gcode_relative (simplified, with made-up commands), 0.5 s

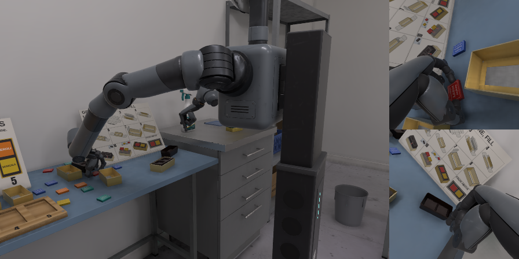R 509 -239 950, 0 0 -100, 99 11 0, 0, tips 23 44 80, 23 47 124, 6 44 75, -13 40 67. L 710 193 801, 19 4 -98, -36 93 -3, 19, tips 17 -21 108, 26 -70 109, 6 -44 66, -13 -41 59. Base. Camera -266 852 1229, 54 -81 -21, -83 -55 -2

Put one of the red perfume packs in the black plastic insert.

T2 G91 G1 X-13.6 Y-12.7 Z38.9 A0.0 B0.0 C-0.2 S15.9
T2 M100 (middle) 0.0 0.0 -1.4
